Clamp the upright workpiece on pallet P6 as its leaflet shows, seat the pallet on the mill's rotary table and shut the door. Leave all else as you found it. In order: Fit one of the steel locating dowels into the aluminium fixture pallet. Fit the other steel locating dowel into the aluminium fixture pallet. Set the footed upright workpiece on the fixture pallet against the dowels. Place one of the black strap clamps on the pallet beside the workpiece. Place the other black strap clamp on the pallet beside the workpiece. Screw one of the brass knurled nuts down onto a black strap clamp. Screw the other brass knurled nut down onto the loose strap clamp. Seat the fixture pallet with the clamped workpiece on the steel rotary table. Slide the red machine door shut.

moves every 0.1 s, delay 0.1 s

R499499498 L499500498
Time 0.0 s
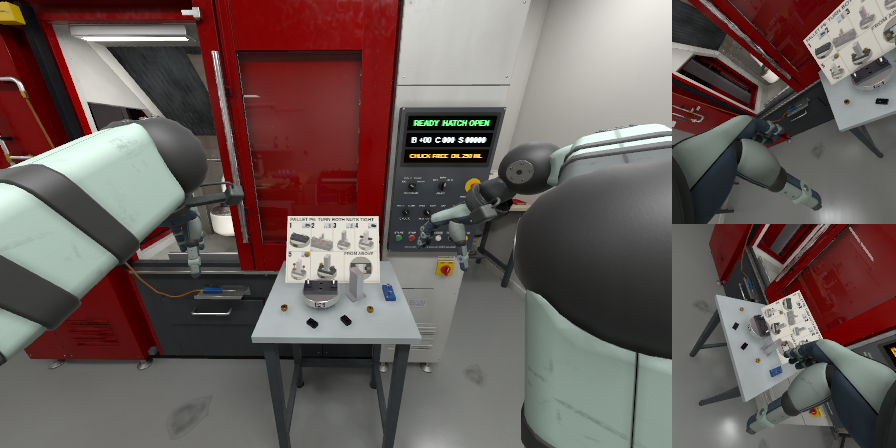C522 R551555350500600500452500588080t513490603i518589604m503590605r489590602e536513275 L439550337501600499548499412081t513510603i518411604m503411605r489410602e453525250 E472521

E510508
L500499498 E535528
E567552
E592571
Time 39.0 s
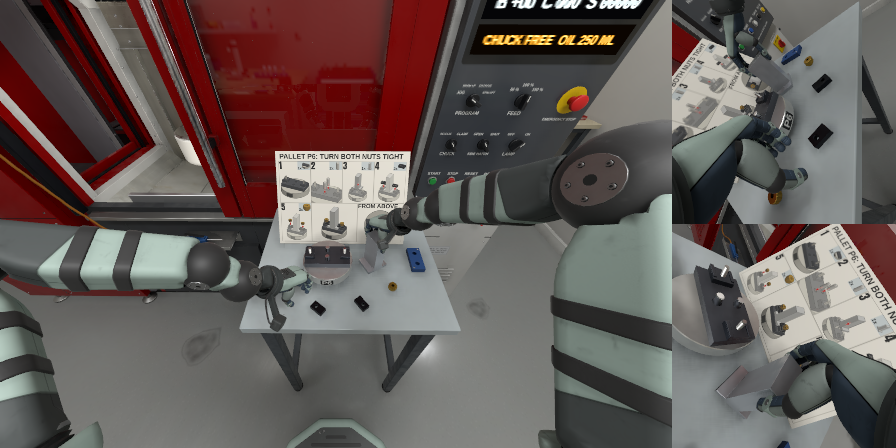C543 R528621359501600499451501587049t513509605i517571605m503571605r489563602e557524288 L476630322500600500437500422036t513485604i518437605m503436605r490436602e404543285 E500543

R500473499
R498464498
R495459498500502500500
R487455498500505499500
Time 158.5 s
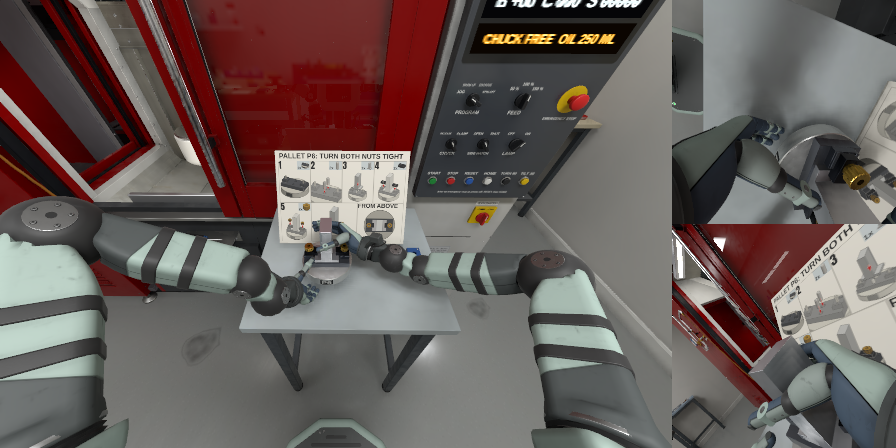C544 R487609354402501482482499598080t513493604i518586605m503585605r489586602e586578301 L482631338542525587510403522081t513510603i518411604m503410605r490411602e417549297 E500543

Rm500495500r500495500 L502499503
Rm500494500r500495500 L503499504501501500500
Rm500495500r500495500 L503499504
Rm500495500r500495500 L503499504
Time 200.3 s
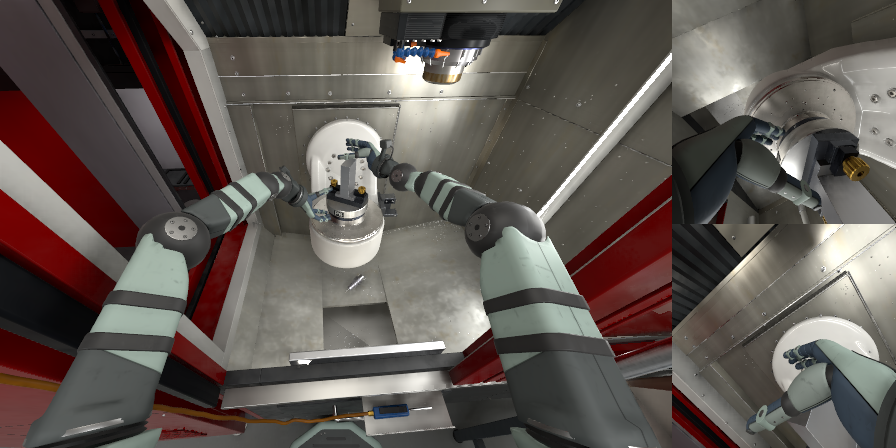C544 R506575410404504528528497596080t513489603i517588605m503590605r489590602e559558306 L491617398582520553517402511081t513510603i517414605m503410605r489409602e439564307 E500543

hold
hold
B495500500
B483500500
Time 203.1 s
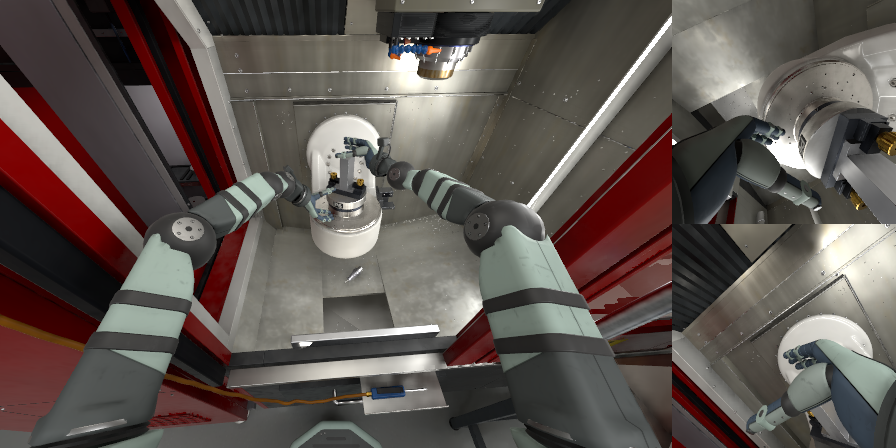C544 R504574410404504528528497596080t513489603i517588605m503590605r489590602e558557306 L495617398583520552517402511081t513510603i517414605m503410605r489409602e441564307 E500543

R492496498 L510499498500502500500
R494496499 L510499498
R495497498 L508499498500501500500
L507499498501501500500
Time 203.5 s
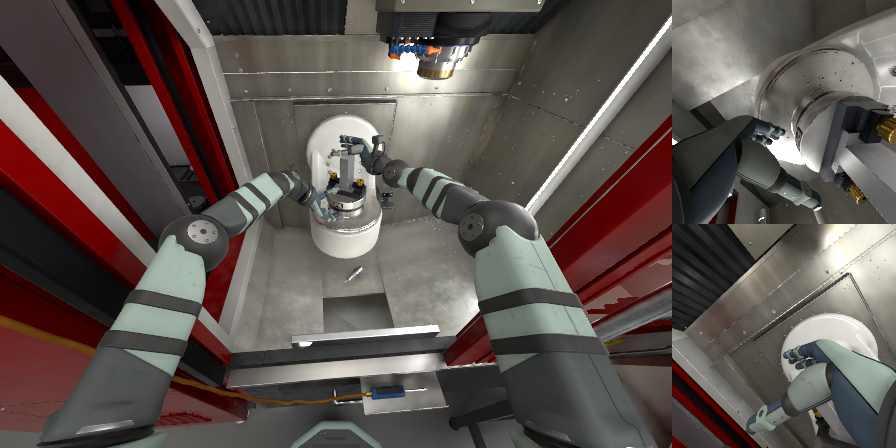C544 R501573410404504528528497596080t513489603i517588605m503590605r489590602e556557306 L499617399585520549517402510081t513510603i517414605m503410605r489409602e445566307 E500543

L504499498501501500500
L503500497500501500500
hold
hold
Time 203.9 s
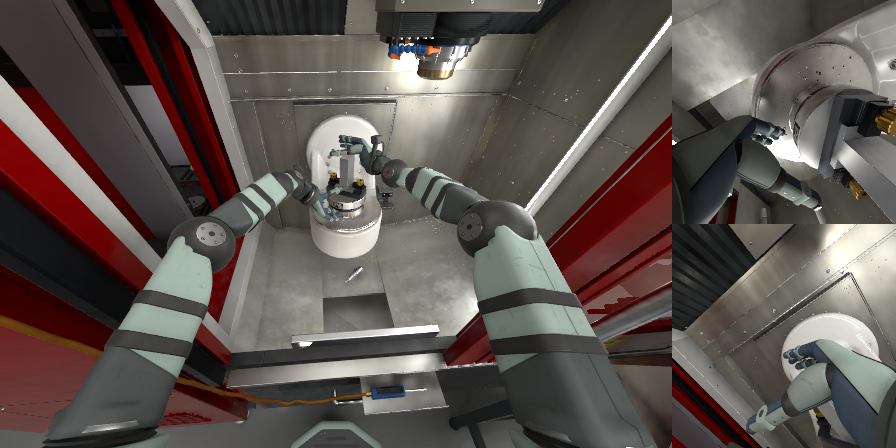C544 R501573410404504528528497596080t513489603i517588605m503590605r489590602e555557306 L501617399585520548517402510081t513510603i517414605m503410605r489409602e448567308 E500543

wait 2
L498499497
R500499496 L498499495
L498499495
hold
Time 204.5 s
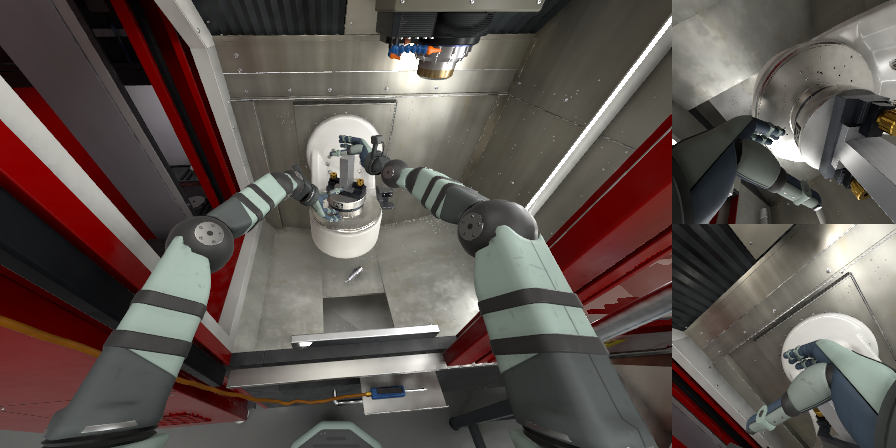C544 R501573410404504528528497596080t513489603i517588605m503590605r489590602e555557306 L500617398585520548517402510081t513510603i517414605m503410605r489409602e447566308 E500543

R500499497
hold
hold
B493499500
B480498500
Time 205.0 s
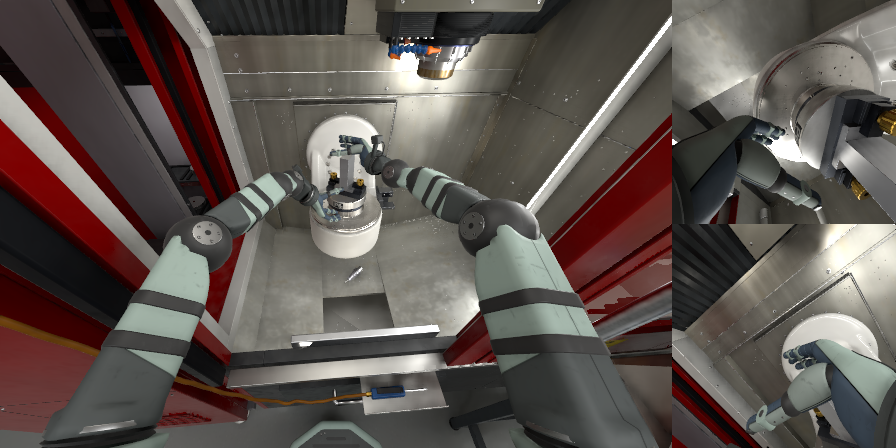C544 R501572410404504528528497596080t513489603i517588605m503590605r489590602e556556306 L500617398585520548517402510081t513510603i517414605m503410605r489409602e447566308 E500543

B464497500
B452495499
B444494499
B443494500
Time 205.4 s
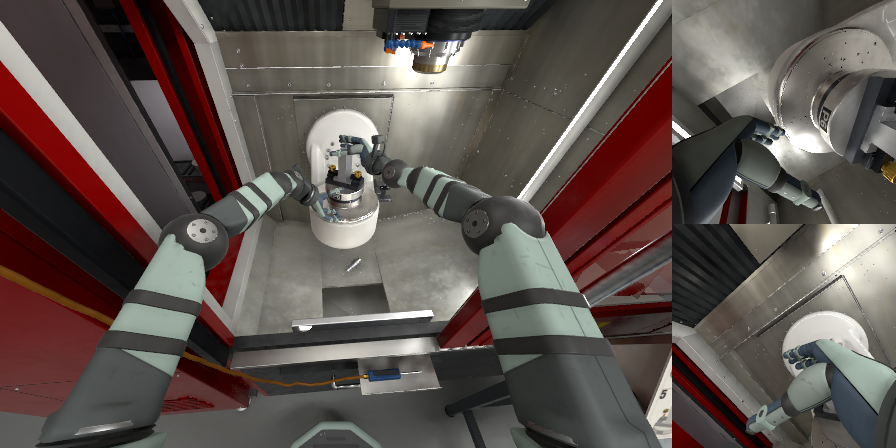C544 R501572408404504528528497596080t513489603i517588605m503590605r489590602e556554307 L501617397585520548517402510081t513510603i517414605m503410605r489409602e445565309 E500543

L500501497 B449496500
B461497499
B476498499
L499504505 B489499499
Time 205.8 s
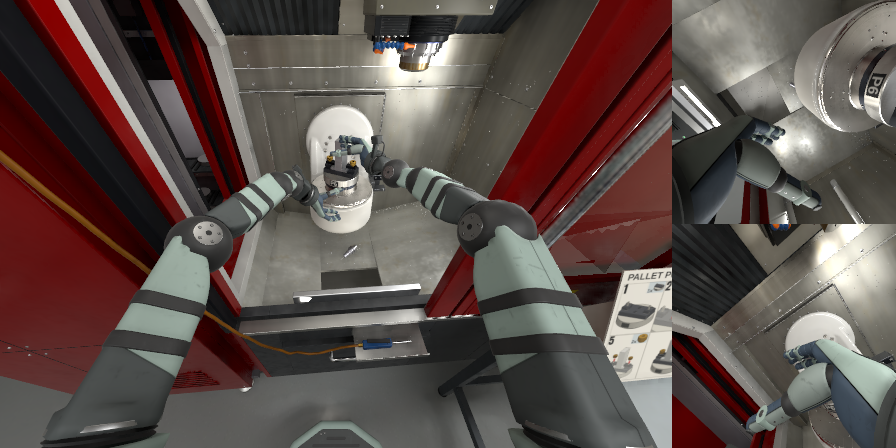C543 R501572411404504528528497596080t513489603i517588605m503590605r489590602e555557310 L500616399585520548517402509081t513510603i517414605m503410605r489409602e446567312 E500543

B488502496
B476505491
B460508485
B448509481
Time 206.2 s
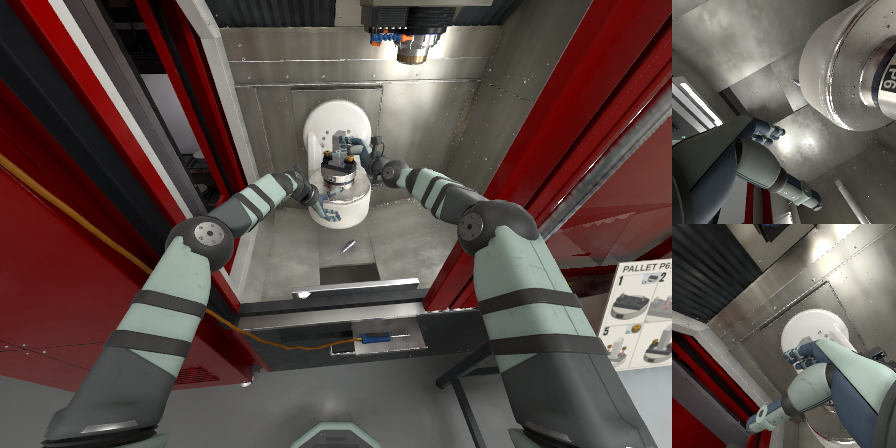C544 R501575409404504528528498596080t513489603i517588605m503590605r489590602e555556304 L500619397585521548518402511081t513510603i517414605m503410605r489409602e447566305 E500543

B441511478
B441511478
B446511480
L498506505 B456508483
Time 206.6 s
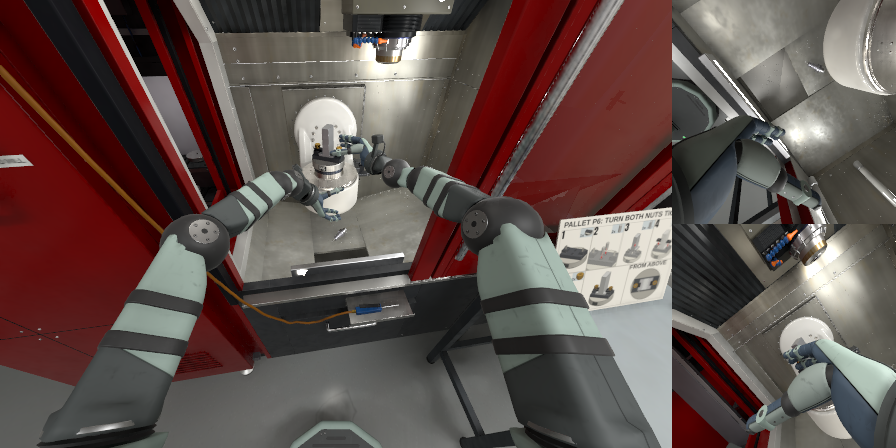C543 R501571410404504528528496596080t513489603i517588605m503590605r489590602e555555311 L500616399585520548517402509081t513510603i517414605m503410605r489409602e445565313 E500543

B468506488
B484503494
hold
hold
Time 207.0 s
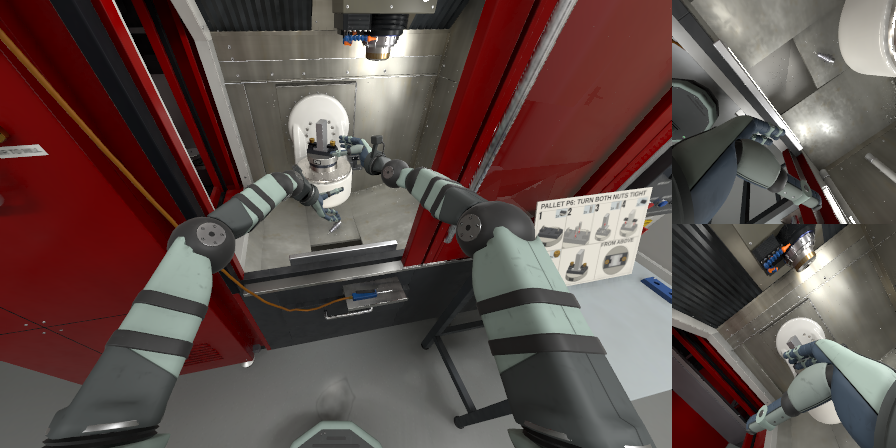C543 R501572411404504528528497596080t513489603i517588605m503590605r489590602e555558308 L500617399585520548517402510081t513510603i517414605m503410605r489409602e448567310 E500543

hold
hold
hold
hold
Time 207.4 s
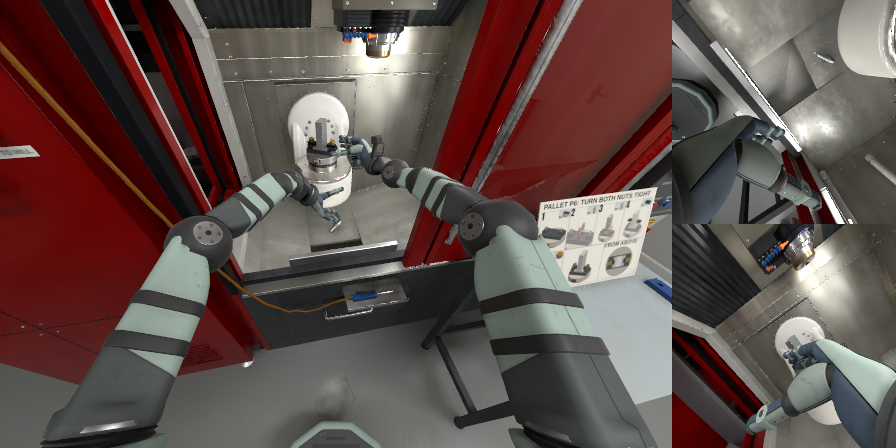C544 R501573409404504528528497596080t513489603i517588605m503590605r489590602e555556305 L500617398585520548517402510081t513510603i517414605m503410605r489409602e447566307 E500543

hold
hold
hold
hold
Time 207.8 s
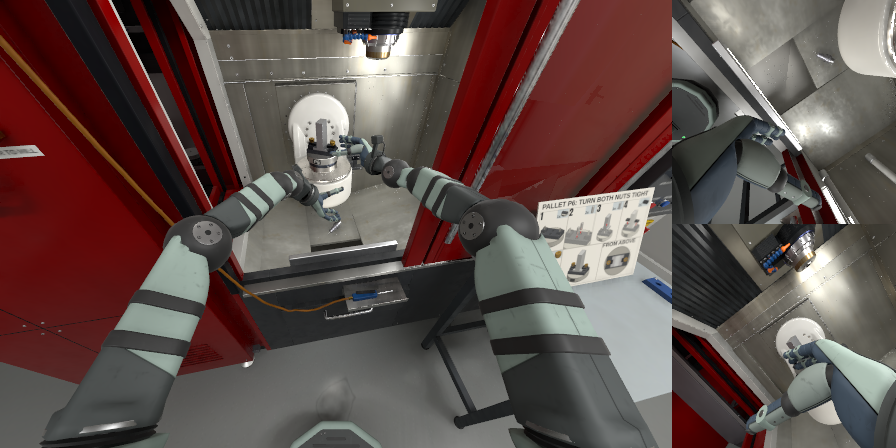C544 R501572410404504528528497596080t513489603i517588605m503590605r489590602e556556306 L500617398585520548517402510081t513510603i517414605m503410605r489409602e447566308 E500543

Rt501501500
Rt519510502i501505498m500504499r500501500
Rt543536496i503519490m500512497r500509497
Rt549561480i504526484m500525492r499514494
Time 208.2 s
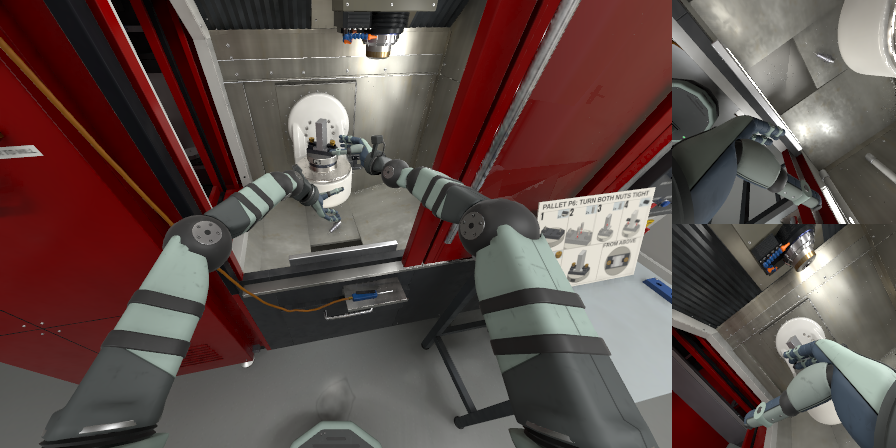C544 R501572410404504528528497596080t523494605i518589604m503592605r489590602e556556306 L500617398585520548517402510081t513510603i517414605m503410605r489409602e447566308 E500543

Rt528577464i504525482m500532484r497526484
Rt496567463i503520482m500523487r497519487
Ri502510489m500513490
Rm500506494r499508492
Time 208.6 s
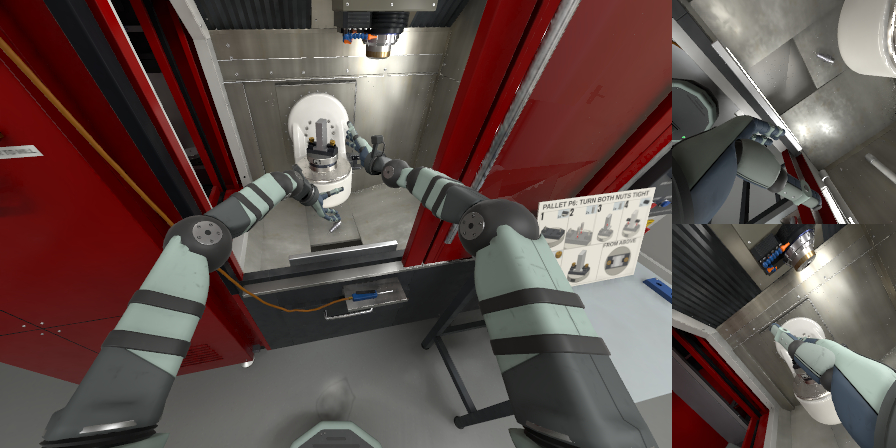C544 R501573410404504528528497596032t561575569i522617586m503624591r486615588e556556306 L500617398585520548517402510081t513510603i517414605m503410605r489409602e447566307 E500543

Rt491506497i500502497
R501499495t495503499 L498499495
R505500488500499500500 L497500487
R510501478500498500500 L495500476
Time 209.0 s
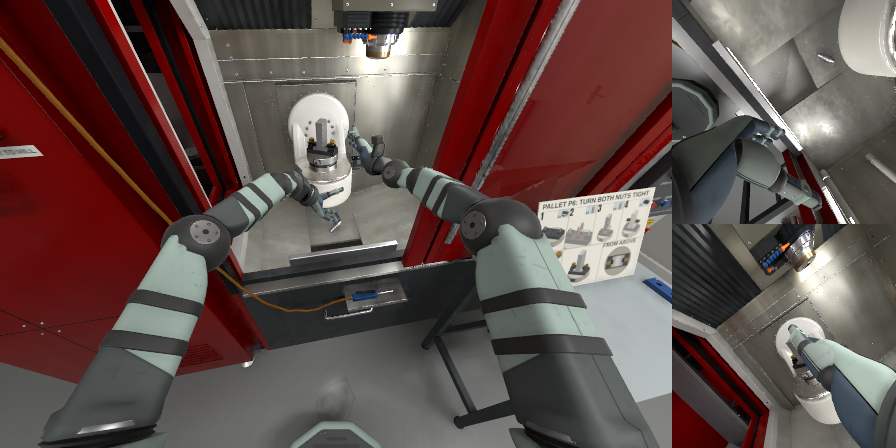C544 R501573409404504528527497596024t548586563i522618585m503628586r486621582e556556306 L500617397585520548517402510081t513510603i517414605m503410605r489409602e446566307 E500543

R515501467500497501500t499501499 L492500463
R519503458500496501500 L490500453
R522504452500496500500 L490500446
R524505450500495500500 L490501443
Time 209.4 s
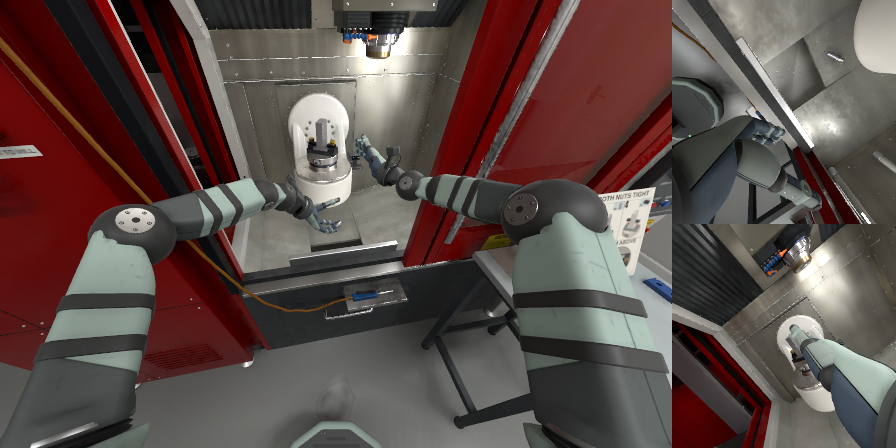C544 R508574395403503524524498597023t547587563i522618585m503629586r486621582e564545301 L497617382585520549517402509081t513510603i517414605m503410605r489409602e430557304 E500543

R525505449500495501500 L489503443499500499500
R526505449499494501500 L488505444498500498500
R526505449499494501500 L486507444498499497500
R525505449500494501500 L484510445497498496500
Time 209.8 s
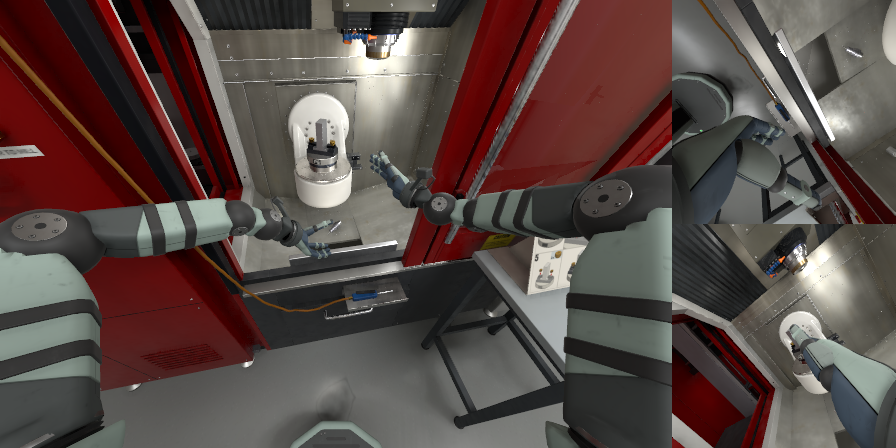C544 R518576374402503517517499599023t547587562i522618585m503629586r486621582e575536293 L492618359585519549516402511081t513510603i517414605m503410605r489409602e412553296 E500543

R526506449500495500500 L481515447496497494500
R528505450500495500500 L478518449495496492500
R531505452500494501500e527499480 L475523452494494489500
R535505454500494501500e535504475 L473526456492493487500
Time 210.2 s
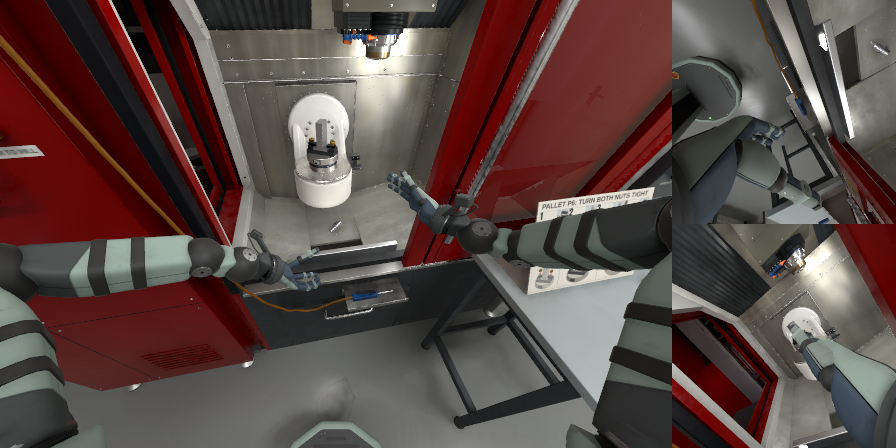C543 R529578354401502511511499599023t547587562i522618585m503629586r486621582e586533284 L484625338584514553506402516081t513510603i517414605m503410605r489409602e397557286 E500543

R539505458500495500500e538507470 L473529461491493486500
R543505461500495500500e542510463 L473531464491492486500
R547505467500495500500e537512464 L472532466491491485500
R550504474500496500500 L473530469492492486500
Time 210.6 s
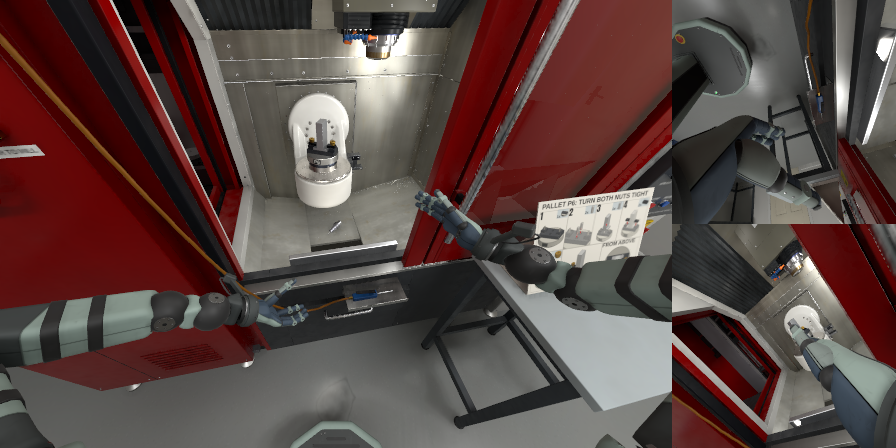C543 R546580338400500505505500600023t547587562i522618585m503629586r486622582e602534272 L473637323579505561484405528081t513510603i517414605m503410605r489409602e382571271 E500543

R554504482500497500500 L477527473493493487500
R556503491 L481521479494494490500
R556502500499498500500 L487514486496496493500
R556500506e523531482 L492508492498498496500
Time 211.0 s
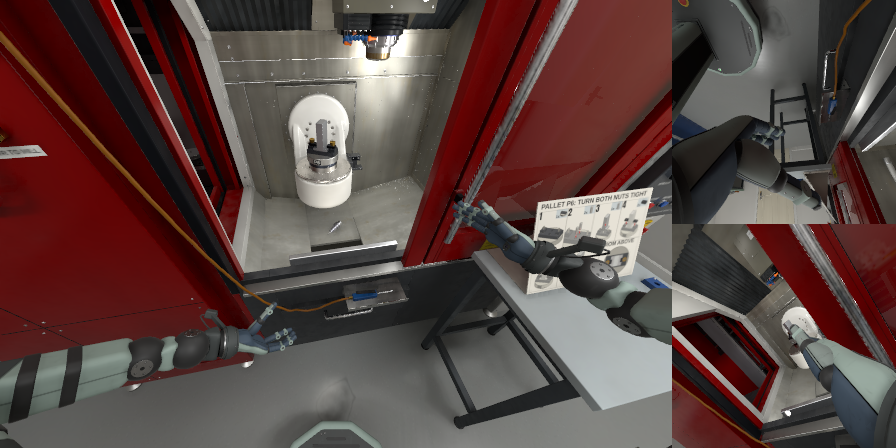C543 R568582332400500501501500600023t547587562i522618585m503629586r486622582e612540261 L463647313572498569465413534081t513510603i517414605m503410605r489409602e376580257 E500543

R555500511e523539485 L497504496
R551499513
R543500514500501500500
R533499515
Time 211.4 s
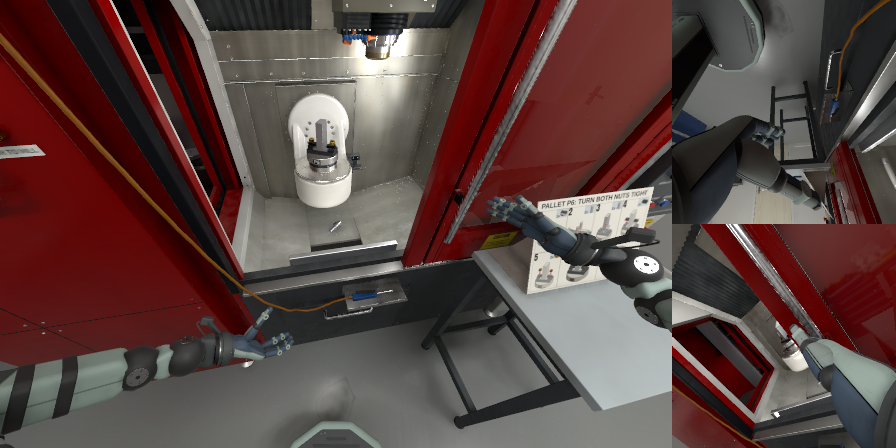C543 R590582337400500500500500600023t547587562i522618585m503629586r486622582e620554256 L462648312572497570463414535081t513510603i517414605m503410605r489409602e375581255 E500543

R527499516500502500500
R518499525501504500500
R507498535501506500500
R494498536500506500500
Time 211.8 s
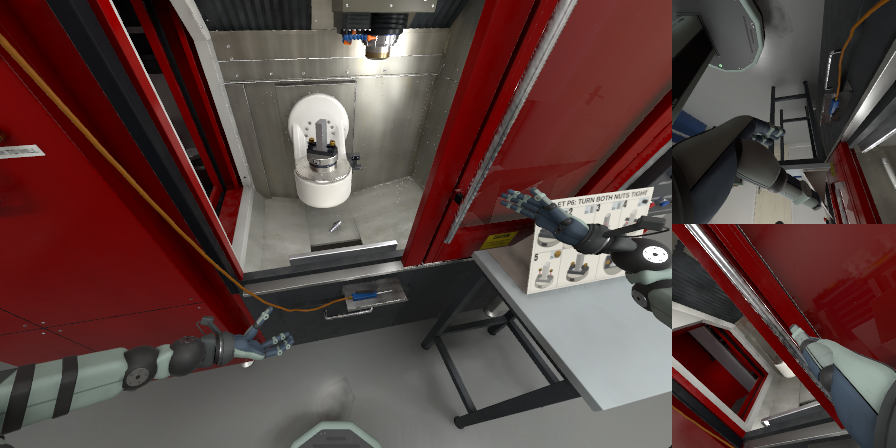C543 R600582347400500504504500600023t547587562i522618585m503629586r486622582e622567259 L462648312572497570463414535081t513510603i517414605m503410605r489409602e375581255 E500543

R487498529500505500500
R487498518
R492498509501502500500
hold
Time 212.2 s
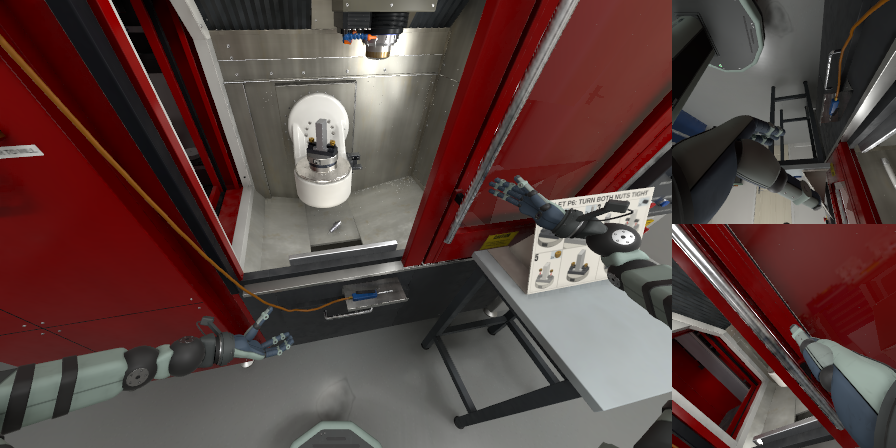C543 R597582357400500510510500600023t547587562i522618585m503629586r486622582e620568267 L462648311572497570463414535081t513510603i517414605m503410605r489409602e375581254 E500543

hold
R499499499
hold
hold
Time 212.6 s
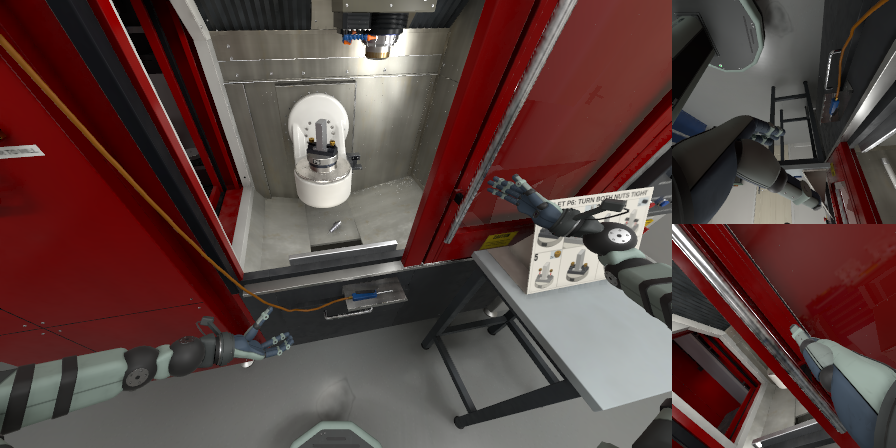C543 R596582358401500510510500599023t547587562i522618585m503629586r486622582e619568268 L462648311572497570463414535081t513510603i517414605m503410605r489409602e375581254 E500543

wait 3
R499499498
L500500500
R498499499 L500500501
hold
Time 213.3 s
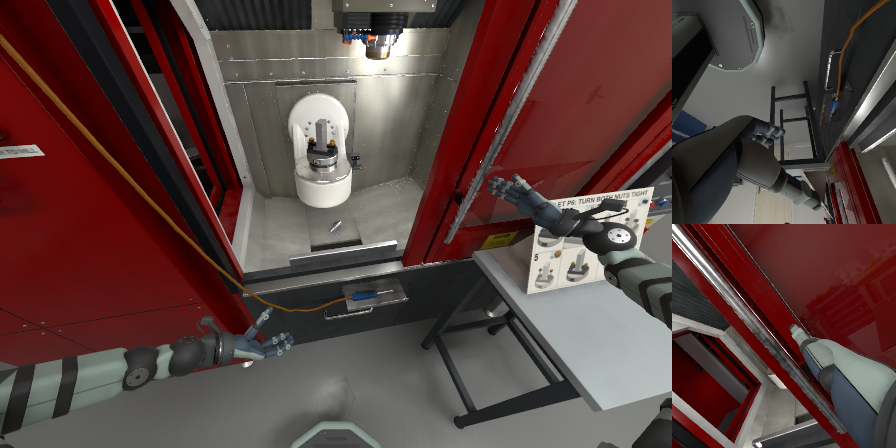C543 R596582358401500510510500599023t547587562i522618585m503629586r486622582e619567268 L462648312572497570463414535081t513510603i517414605m503410605r489409602e375581255 E500543

hold
hold
R493499499
R486499500
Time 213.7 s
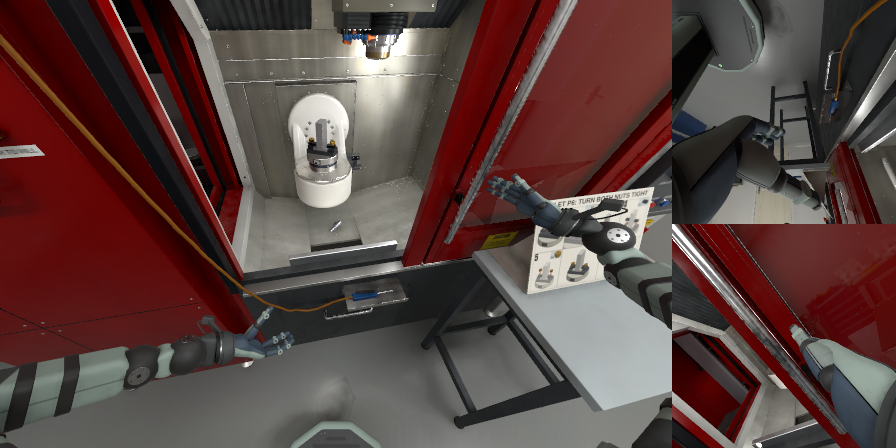C543 R596582359401500510510500599023t547587562i522618585m503629586r486622582e619567268 L462648312572497570463414535081t513510603i517414605m503410605r489409602e375581255 E500543

R478499501
R474499501499500500500
R468499499
R464499496500499500500
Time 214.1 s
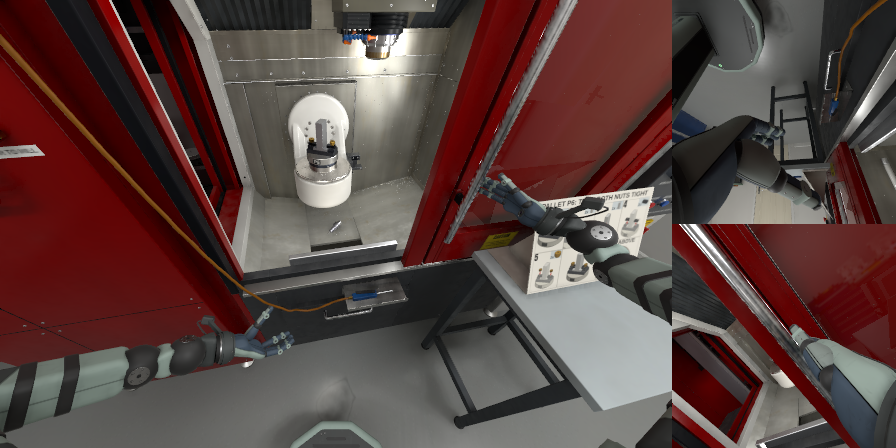C543 R587582360401500510510500599023t547587562i522619584m503629586r486622582e618563268 L462648312572497570463414535081t513510603i517414605m503410605r489409602e375581255 E500543

R456499492500497500500
R443498489500494500500i500497504r499498502
R428497486499492499500m500497503r498497503
R417496484499490499500i498493509m499496505r498496506
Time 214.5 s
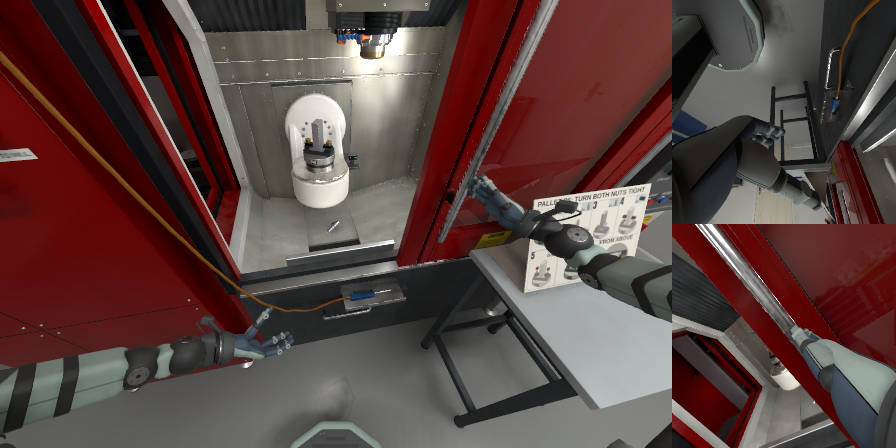C543 R573583358401499515515499599031t547587562i525628571m505634578r487627574e613555266 L460648312572498570464414535081t513510603i517414605m503410605r489409602e371581255 E500543

R413495483499488500500i498492511m499494508r497494509 L491501499
R414495483499486500500i497488515m498493510r497492512
R418496485499486500500i498487516m499492511r497491512
R424497486499487501500i499489513m500492510r498491512
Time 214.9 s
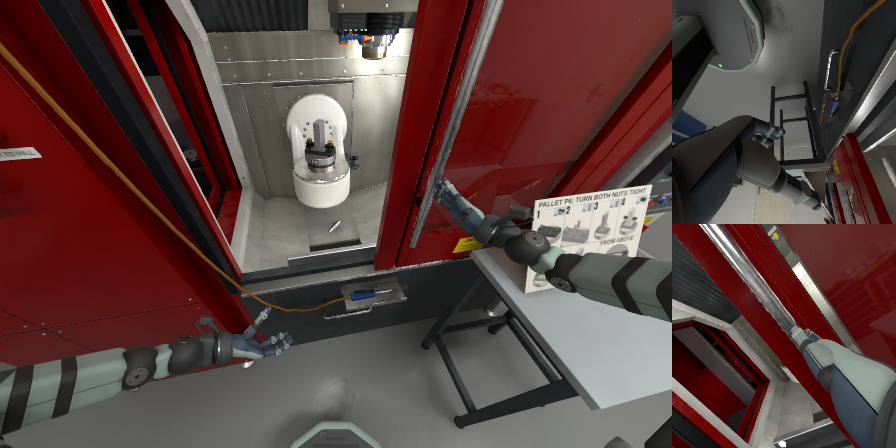C543 R549582353401501513513499599029t546588562i522626574m503633579r484628574e610547269 L460648312572497570463414535081t513510603i517414605m503410605r489409602e372581255 E500543

R429498486499488501500i500490510m500493508r500490512
R435498484500490501500i500491509m500494508r500491511
R438497483500492501500i499491509m500495507r501491510
R437497483500493501500
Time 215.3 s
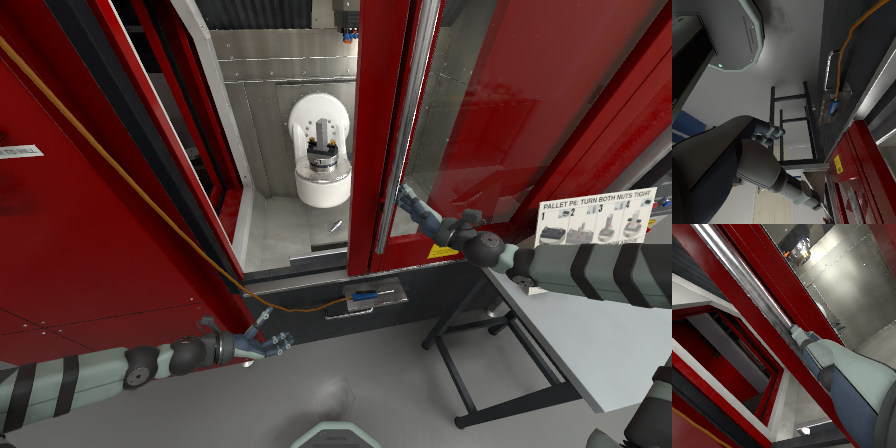C544 R525582348400501504504500600023t546588562i522618582m503628586r483623581e604544276 L462648311572498570463414535081t513510603i517414605m503410605r489409602e375581254 E500543

R434497482500493501500
R430497481500492501500i500494506r502493507
R427497480
R426497480499491501500
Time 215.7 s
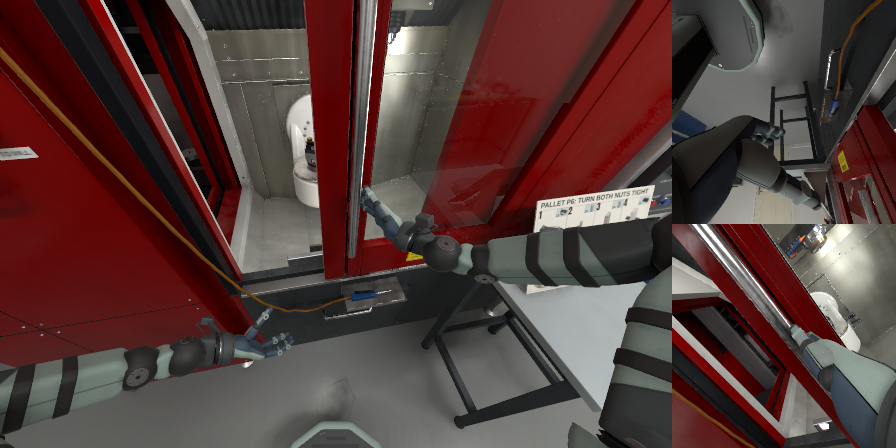C544 R503582344400500502502500600023t546588562i522618583m503629586r484621583e591541286 L461648311572498570463414535081t513510603i517414605m503410605r489409602e373581253 E500543

R425497479499491501500i500494507m501495506r502493506
R425497479500491501500
R427497480500491501500m501495505r502494506
R429497480500491501500i500494507r502493506
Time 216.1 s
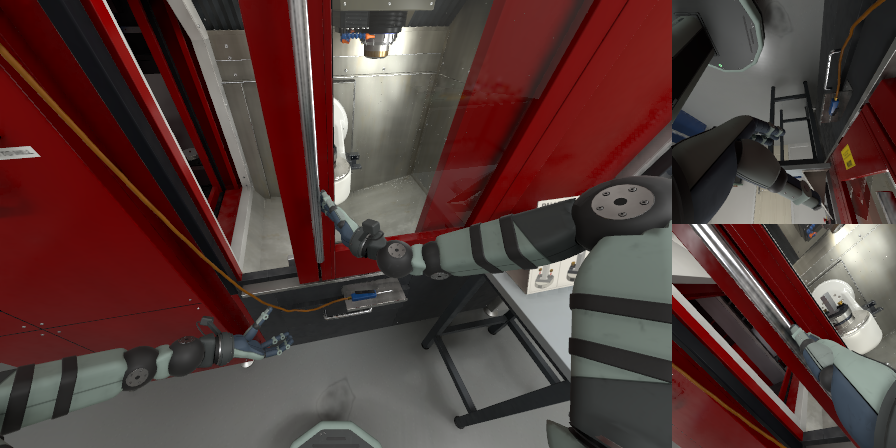C544 R480582340400501499499500600024t546588562i522619583m504629586r485619584e576540294 L461648311572498570463414535081t513510603i517414605m503410605r489409602e374581253 E500543

R430497480499491501500i500495506r502494505
R432497480499491501500i500496504r502495504
R435497480500492501500i500495505m500496503r502497503
R439497481500493501500m500496502r502498503
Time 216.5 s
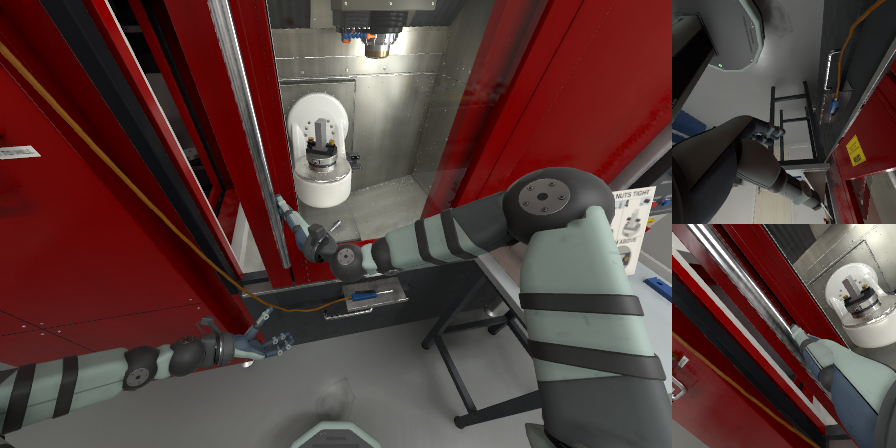C544 R457582335400500494494500600023t546588562i522619584m504628587r485617586e558540299 L462648311572498570463414535081t513510603i517414605m503410605r489409602e374581253 E500543

R446497482500493501500r502499502
R452497484
R459497486499494501500i500496504m501500498r501498502
R465497487i500496504r501498502
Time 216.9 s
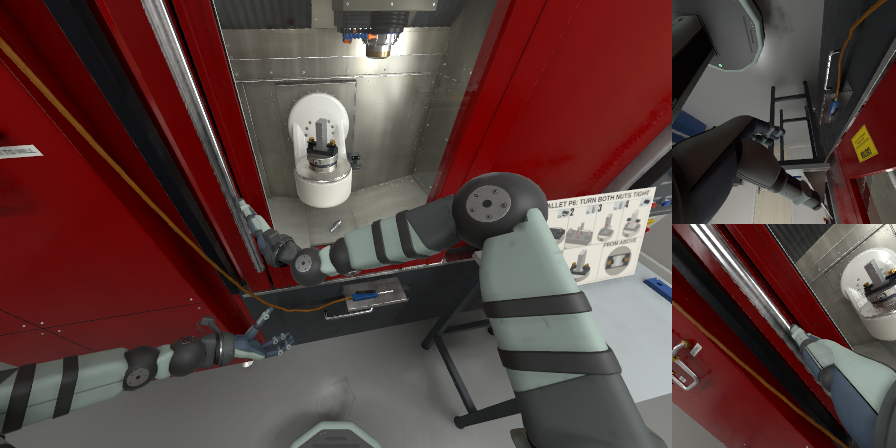C544 R440582331400500490490500600022t546587562i522620582m504624589r486620584e545542300 L462648311572497570463414535081t513510603i517414605m503410605r489409602e375581254 E500543

R471497488m500502498r501498502
R476498490500496500500m500504498
R483498492i501496505r500498503
R486498490m500503498
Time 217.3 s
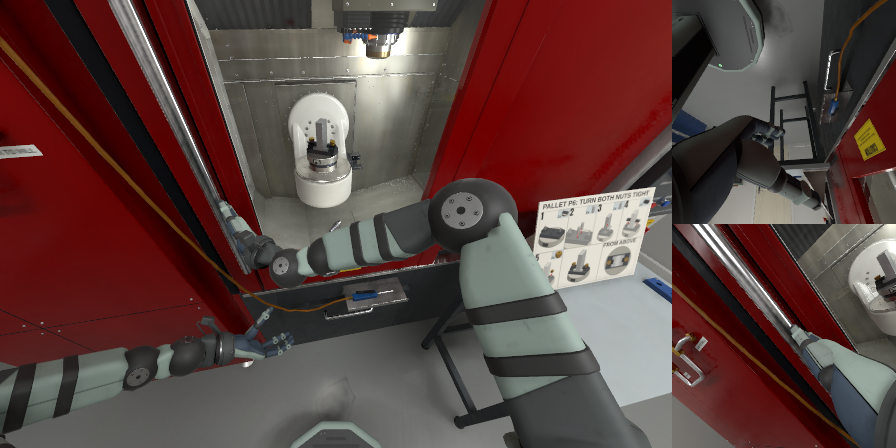C544 R432582330401500489489500599025t546587562i522622579m504628586r486622581e538544300 L462648311572497570463414535081t513510603i517414605m503410605r489409602e375581254 E500543

Ri501493508m499500501
hold
Ri501492509r500494507
Rm500497503
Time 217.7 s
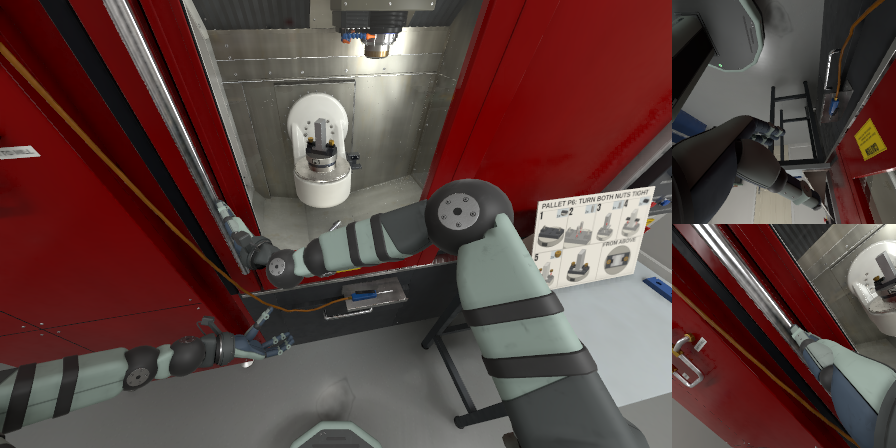C544 R431582330401500490490500599026t546587562i522622580m504631583r486624580e536544299 L462648311572498570463414535081t513510603i517414605m503410605r489409602e374581254 E500543

R489498489i501492508m500496504
R497498489r499494506
R507499489i501492508r499494507
R522504486i501493508
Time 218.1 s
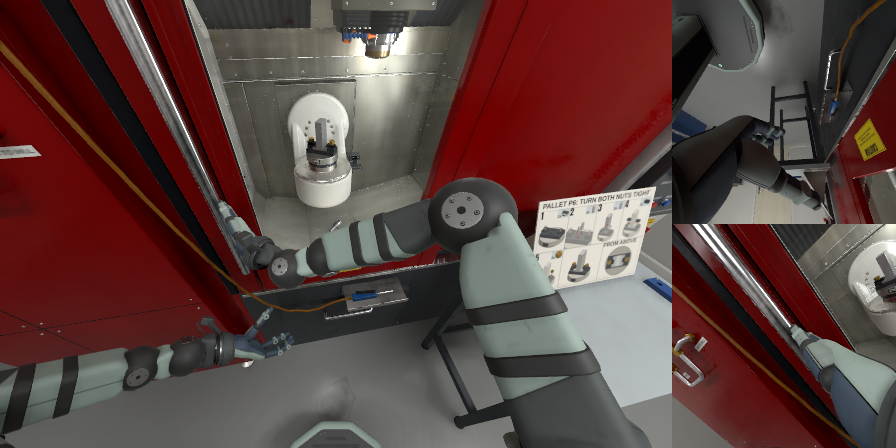C544 R433582330401501488488500599024t546587562i522620581m504628586r486622582e538544299 L462648311572498570463414535081t513510603i517414605m503410605r489409602e375581253 E500543

R536509483
R546516482500497501500m500501499
R550522485500497502500i499499500r500500499
R550526486i499503497r500502497
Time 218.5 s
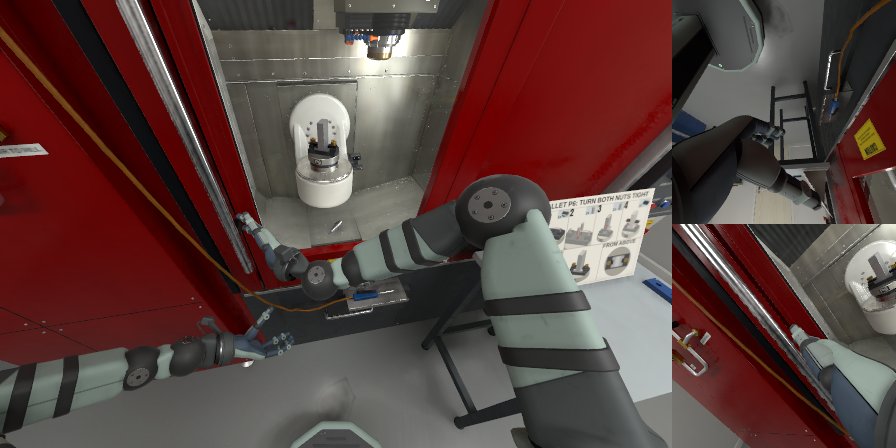C543 R448587325401501485485500599021t546587562i523614588m504628586r485618587e548544302 L463648312572497570463414535081t513510603i517414605m503410605r489409602e376581255 E500543

R549528486499498501500i499505495r500504496
R547527484i500505495r500503496
R546526482500498501500i500503496
R541523483r500502498
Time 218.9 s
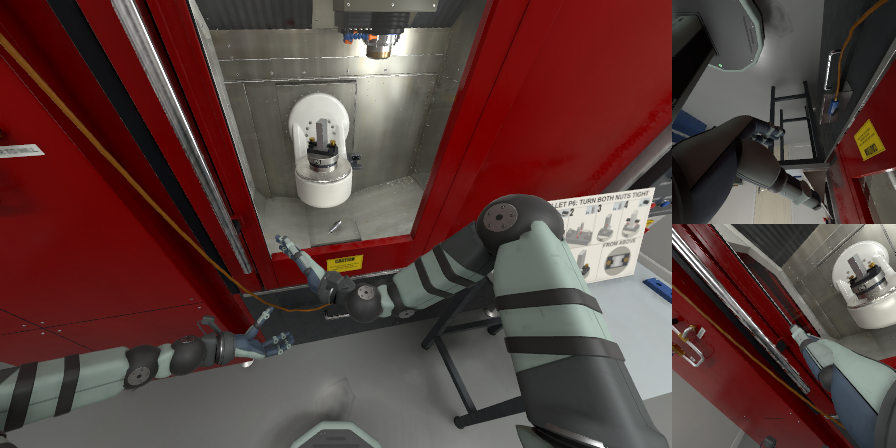C544 R468599318401500483483501599024t546587562i522619583m504629586r485621583e561553305 L462648312572497570463414535081t513510603i517414605m503410605r489409602e376581255 E500543

R534519486r500502497
R524514490500499501500r500502497e525518499
R515509494e521514498
R507504497500499500500e512509497
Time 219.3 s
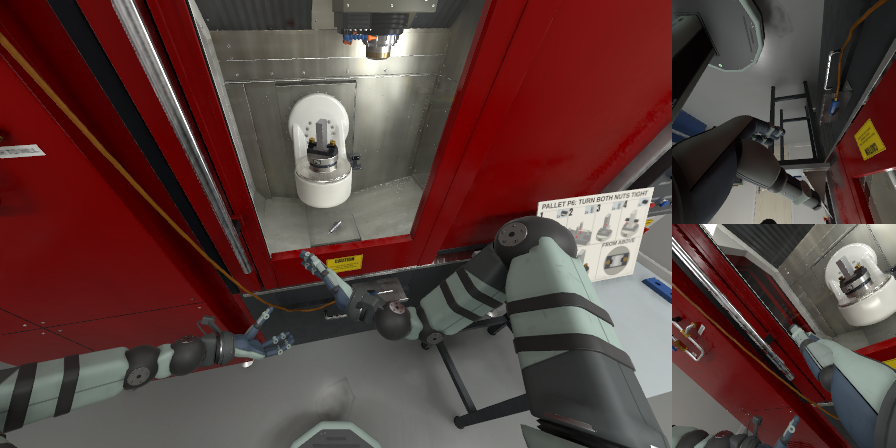C543 R480606314402499482482501598024t546587562i522620581m504629586r485620584e572564306 L462648312572497570463414535081t513510603i517414605m503410605r489409602e376581255 E500543

R503501498e504501499
Rr500502497
hold
hold
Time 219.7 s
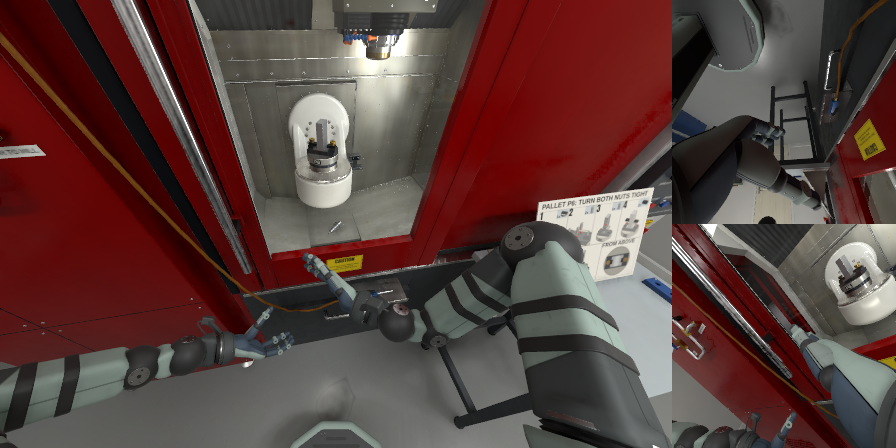C543 R481607313402499481481500598024t546587562i522620581m504629586r485620585e576566305 L462649312572497570463414535081t513510603i517414605m503410605r489409602e376581255 E500543

hold
R502500500
R503501500r500502497
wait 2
R501499499
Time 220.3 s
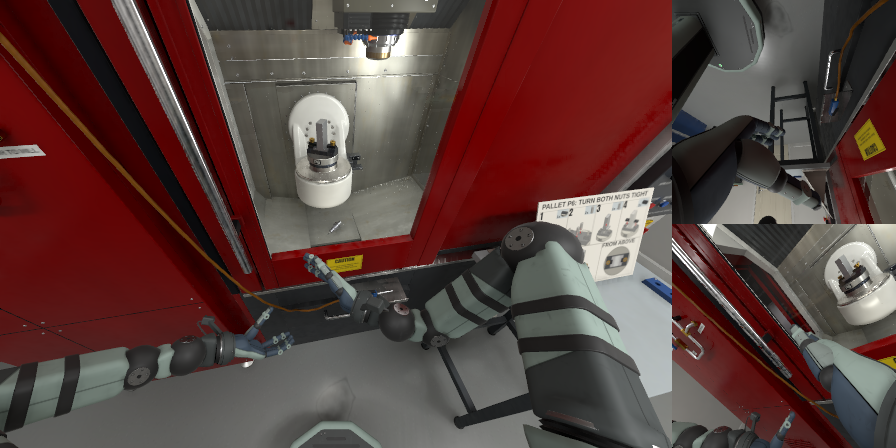C543 R482607314402499481481501598024t546587562i522620581m504629586r485619585e576566305 L462649312572497570463414535081t513510603i517414605m503410605r489409602e376581255 E500543

hold
hold
hold
hold
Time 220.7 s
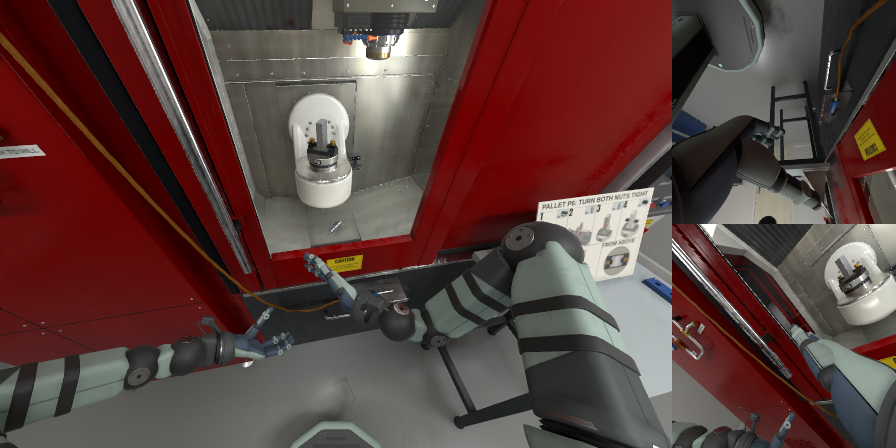C543 R482607314402499481481501598024t546587562i522620581m504629586r486619585e576566305 L462649312572497570463414535081t513510603i517414605m503410605r489409602e376581255 E500543

hold
hold
hold
hold
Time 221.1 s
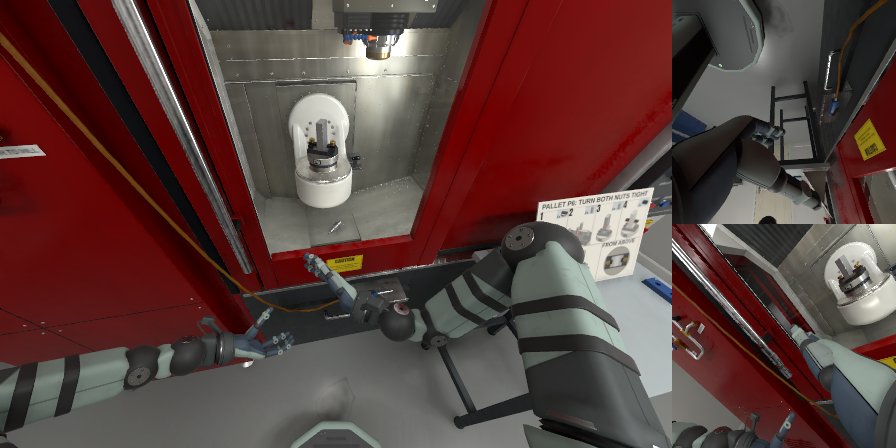C543 R482607314402499481481501598024t546587562i522620581m504629586r486619585e576566305 L462649312572497570463414535081t513510603i517414605m503410605r489409602e376581255 E500543

done
